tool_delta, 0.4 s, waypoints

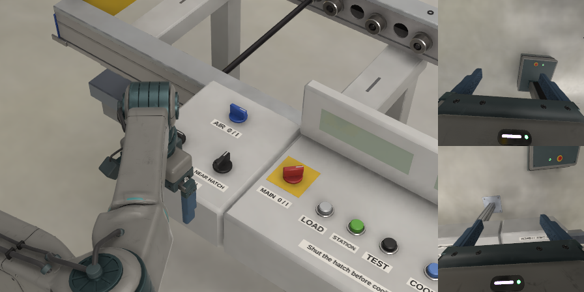R -106 936 763, 0 100 0, -79 0 62, 110. L -701 918 1316, 0 100 0, 79 0 -62, 110. Camera 2020, -1 73 68, 100 1 0

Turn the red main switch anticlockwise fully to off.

R500500508500500500500 L500500509500500500500
